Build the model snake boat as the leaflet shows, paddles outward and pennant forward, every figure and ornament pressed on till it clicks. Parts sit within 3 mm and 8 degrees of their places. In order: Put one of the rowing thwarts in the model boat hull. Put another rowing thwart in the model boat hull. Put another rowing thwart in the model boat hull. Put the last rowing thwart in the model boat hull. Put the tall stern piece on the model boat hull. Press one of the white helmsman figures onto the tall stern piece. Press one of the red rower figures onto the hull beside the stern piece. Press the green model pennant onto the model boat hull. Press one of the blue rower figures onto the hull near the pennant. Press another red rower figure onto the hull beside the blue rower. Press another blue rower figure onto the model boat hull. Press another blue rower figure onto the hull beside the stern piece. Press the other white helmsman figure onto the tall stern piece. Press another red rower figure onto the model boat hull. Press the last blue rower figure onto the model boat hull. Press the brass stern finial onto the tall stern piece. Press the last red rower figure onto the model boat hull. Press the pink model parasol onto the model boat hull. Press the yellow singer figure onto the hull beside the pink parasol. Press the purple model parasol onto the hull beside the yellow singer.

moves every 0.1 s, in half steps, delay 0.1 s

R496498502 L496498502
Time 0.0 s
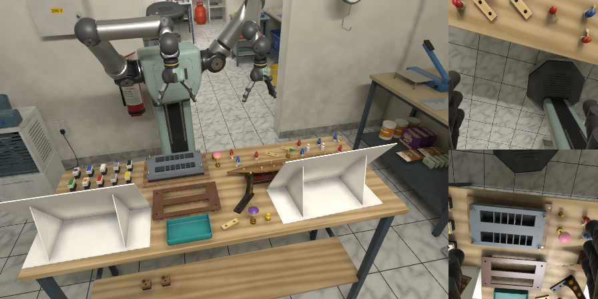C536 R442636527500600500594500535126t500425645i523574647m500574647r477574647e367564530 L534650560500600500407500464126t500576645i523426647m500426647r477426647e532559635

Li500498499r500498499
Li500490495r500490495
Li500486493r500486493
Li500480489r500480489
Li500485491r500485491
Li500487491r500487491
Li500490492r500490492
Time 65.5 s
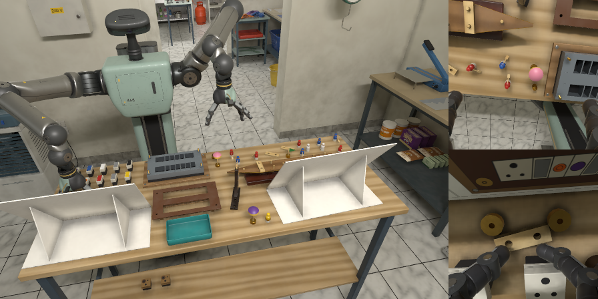C536 R347708448500600500402500480034t500473645i523602629m500525647r477602629e291607487 L494650504500600500402500479126t500576645i523398629m500426647r477398629e504559580

R500498500500496500500t500488500m500512500
R500498500500494500500t500487500m500512500
Rt500487500m500512500
R500498500500498500500
R500498500500498500500
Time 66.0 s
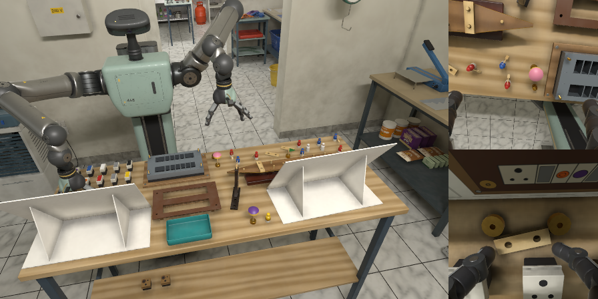C536 R347708448500600500403500476068t500457646i523602629m500542647r477602629e291607487 L494650504500600500402500479126t500576645i523398629m500426647r477398629e504559580

hold
hold
hold
R501500502
R501502502
R501504502
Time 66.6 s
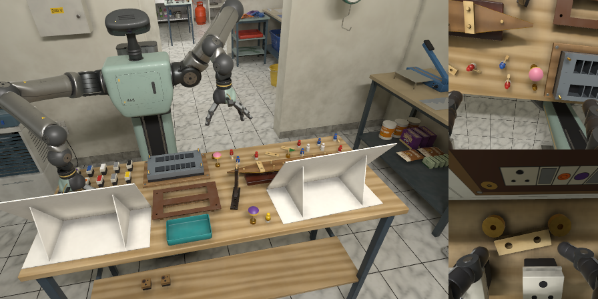C536 R347708447500600500403500475075t500453645i523602629m500545647r477602629e292607487 L494650504500600500402500479126t500576645i523398629m500426647r477398629e504559580

R499506503
R499508503
R499508503
R500508500
R500506500
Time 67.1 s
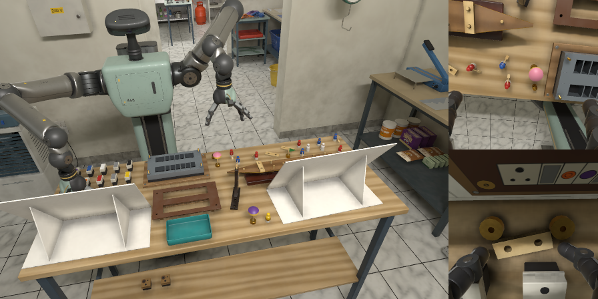C536 R347710447500600500403500475075t500453645i523602629m500545647r477602629e292608486 L494650504500600500402500479126t500576645i523398629m500426647r477398629e504559580

R501506502
R499504503
R499502503
hold
hold
hold
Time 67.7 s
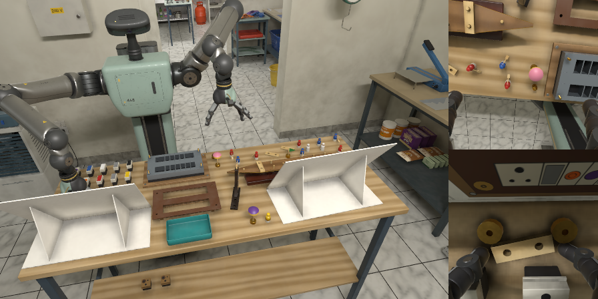C536 R347712447500600500403500475074t500453645i523602629m500545647r477602629e292609486 L494650504500600500402500479126t500576645i523398629m500426647r477398629e504559580

Rt500503500m500497500
R499500503m500495500
Rt500515498i500496503m500477497r500496503
Rt500501500i500500499m500499500r500500499
R500500500t500503500i500501499m500495500r500501499
Rt500508499i500497503m500488498r500497503
Rt500508499i500495504m500488498r500495504
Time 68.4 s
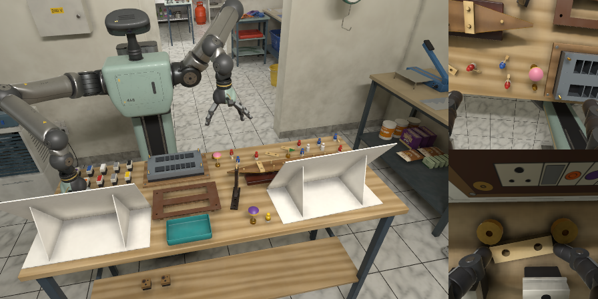C536 R347712447500600500403500476065t500457645i523602630m500539647r477602630e292609486 L494650504500600500402500479126t500576645i523398629m500426647r477398629e504559580

Rt500507499i500494505m500490499r500494505
Rt500505500i500494505m500493500r500494505
R499498503t500503500i500493505m500495500r500493505
Rm500496500
Rt500502500i500498501m500496500r500498501
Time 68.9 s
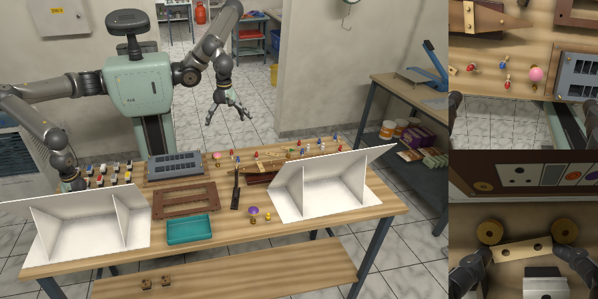C536 R347712447500600500403500475065t500457645i523591638m500539647r477591638e292609486 L494650504500600500402500479126t500576645i523398629m500426647r477398629e504559580

Ri500502499m500497500r500502499
Rt500502500i500504497r500504497
Ri500504497m500498500r500504497
Rt500501500i500504497r500504497
Ri500504497r500504497
R499496503i500504497r500503497
R499494503r500502498
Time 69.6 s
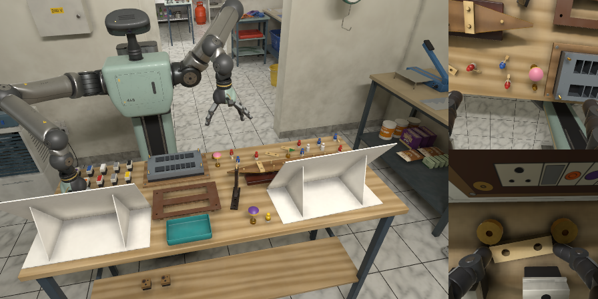C536 R347712447500600500403500475066t500456645i523597634m500540647r477597634e292609486 L494650504500600500402500479126t500576645i523398629m500426647r477398629e504559580

R500494500m500498500r500502498
R500494500
R501494502i500501499r500502499
hold
R499496503
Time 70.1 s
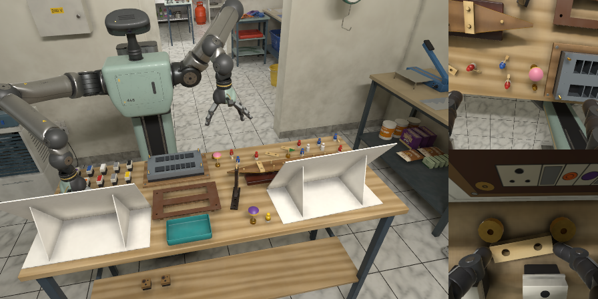C536 R347711447500600500403500475066t500456645i523599632m500540647r477600631e292609486 L494650504500600500402500479126t500576645i523398629m500426647r477398629e504559580

hold
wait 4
Rt500505500i500499501m500493499
Ri500495504m500492499r500497502
Ri500494505r500496503
Ri500494505r500494504
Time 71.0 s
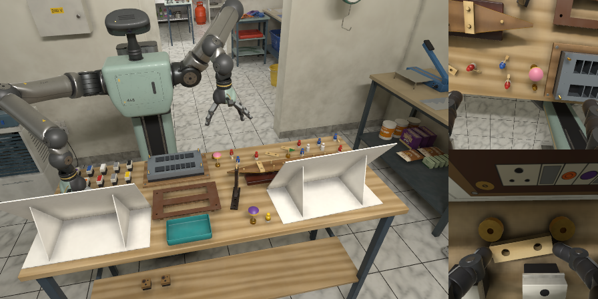C536 R347710447500600500403500475065t500457645i523597634m500539647r477598633e292608486 L494650504500600500402500479126t500576645i523398629m500426647r477398629e504559580

Ri500494504r500494505
Ri500496502r500493505
Rt500506499i500498501m500494499r500494504
Rt500506499i500496502m500494499r500498501
Rm500494500r500498501
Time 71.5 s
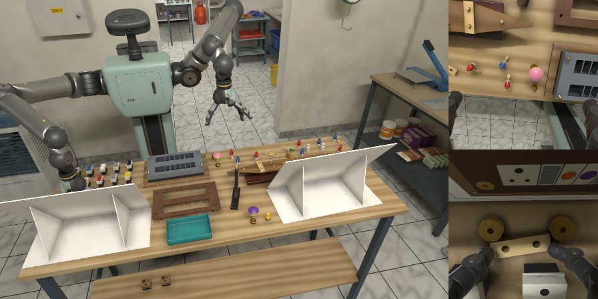C536 R347710447500600500403500475054t500461645i523591638m500533646r477589639e292608486 L494650504500600500402500479126t500576645i523398629m500426647r477398629e504559580

R501498502t500504500m500495500r500497501
hold
R501496502i500499501r500498501
hold
R498496501
